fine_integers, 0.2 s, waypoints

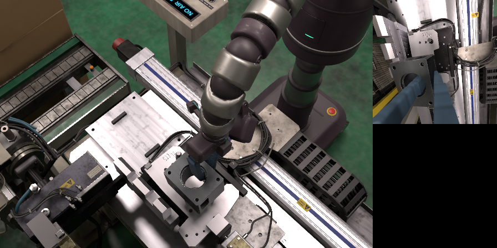R 745 149 240, 10 0 -100, -100 0 -10, 24. Camera 1096 478 1365, -31 -36 -88, -72 69 -3
74474,14902,23951,-21708,21686,-1013,2413

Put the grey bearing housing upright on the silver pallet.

73875,13253,25714,-21535,21488,-1496,0
